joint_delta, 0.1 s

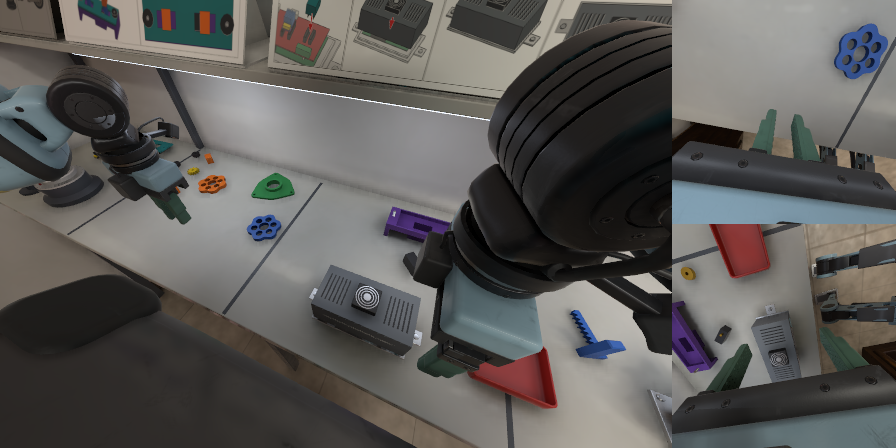R joints 133 20 -76 124 -73 99 17, 342 -40 170, 0 0 -100, -100 1 0, 92. L joints 129 90 -86 124 95 -99 34, 379 439 104, 0 1 -100, -2 -100 -1, 22. Torso joints 307. Base. Head 23 49. Camera 217 30 425, 61 26 -75, 39 -92 0

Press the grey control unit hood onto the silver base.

done
